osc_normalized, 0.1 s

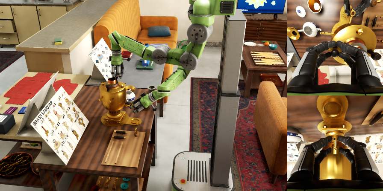R 494 141 113, 78 -12 -61, 15 99 0, 13, tips 19 -14 147, 18 14 147, -18 16 147, -18 -15 147. L 604 55 293, 0 0 -100, 6 100 0, 0, tips 18 9 143, 18 -4 142, -18 -17 146, -18 17 147. Base. Camera 161 1730 1111, 14 -86 -49, -99 -15 -2

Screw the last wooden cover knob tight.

[0.000, 0.000, 0.000, 0.000, 0.000, 0.000, 0.80, 0.000, 0.000, 0.000, 0.000, 0.000, 0.000, 0.000, 0.000, 0.000, 0.000, 0.000, 0.000, 0.001, 0.002, 0.002, 0.000, 0.000, -0.036, 1.00, 0.000, 0.000, 0.000, 0.000, 0.000, 0.000, 0.000, 0.000, 0.000, 0.000, 0.000, 0.000, 0.000, 0.000, 0.000]
